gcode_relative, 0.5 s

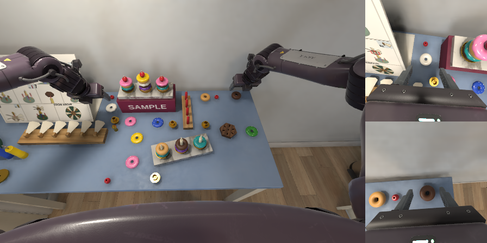R 706 -311 62, 42 0 -91, 0 -100 -1, 68. L 602 345 123, 43 1 -90, 2 -100 1, 70. Base. Head -2 56. Camera 128 -2 636, 55 -2 -83, -4 -100 0

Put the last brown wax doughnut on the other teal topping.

T1 G91 G1 X-3.5 Y-1.7 Z-30.3 A-0.5 B0.1 C-0.5 S68.0
